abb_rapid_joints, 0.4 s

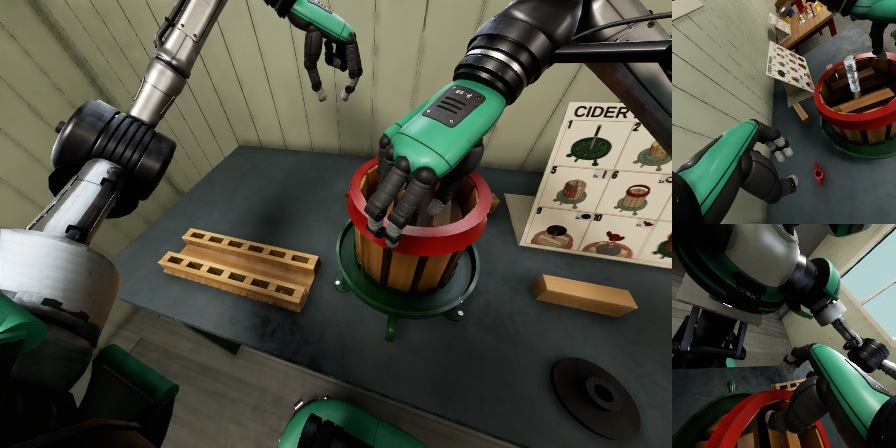R joints 87 15 -52 94 118 -104 -61, 375 39 269, -7 11 -99, -83 54 12, 66, tips 15 6 124, 24 87 126, 6 87 125, -10 40 66, -22 39 59. L joints 98 42 -48 69 96 -96 -36, 608 230 321, 0 0 -100, -42 91 0, 26, tips 14 -22 124, 24 -62 125, 7 -62 125, -10 -42 56, -21 -41 51. Torso joints 169. Base. Camera 176 35 470, 60 32 -73, 38 -92 -9
T_ROB_R: MoveAbsJ [86.9,15.3,-52.2,93.8,118.0,-104.1,-60.8], vmax, fine, tool0;
T_ROB_R: g_MoveTo 66.3;
T_ROB_R: Set_thumb [14.6,6.1,124.0];
T_ROB_R: Set_index [23.5,87.5,125.7];
T_ROB_R: Set_middle [6.0,87.4,125.1];
T_ROB_R: Set_ring [-10.3,40.3,66.0];
T_ROB_R: Set_little [-21.5,38.9,59.4];
T_ROB_L: MoveAbsJ [98.4,41.5,-48.3,68.8,95.5,-95.8,-36.5], vmax, fine, tool0;
T_ROB_L: g_MoveTo 25.7;
T_ROB_L: Set_thumb [14.4,-21.7,124.0];
T_ROB_L: Set_index [24.1,-62.4,125.0];
T_ROB_L: Set_middle [6.8,-62.2,125.0];
T_ROB_L: Set_ring [-9.9,-42.3,56.0];
T_ROB_L: Set_little [-21.2,-41.1,51.3];
Set_torso [168.9];
Set_base [0.0,0.0,0.0];

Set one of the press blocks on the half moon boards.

T_ROB_R: MoveAbsJ [86.0,15.7,-52.4,94.4,117.4,-103.8,-61.2], vmax, fine, tool0;
T_ROB_R: Set_thumb [14.6,6.3,124.0];
T_ROB_R: Set_index [23.5,87.7,125.7];
T_ROB_R: Set_middle [6.0,87.2,125.1];
T_ROB_R: Set_ring [-10.3,40.5,65.4];
T_ROB_R: Set_little [-21.4,38.8,59.3];
T_ROB_L: g_MoveTo 25.9;
T_ROB_L: Set_thumb [14.6,-21.9,124.0];
T_ROB_L: Set_index [24.1,-63.1,125.0];
T_ROB_L: Set_middle [6.8,-62.7,125.0];
T_ROB_L: Set_ring [-10.0,-42.5,55.6];
T_ROB_L: Set_little [-21.3,-41.1,51.5];
Set_base [0.1,0.0,0.0];
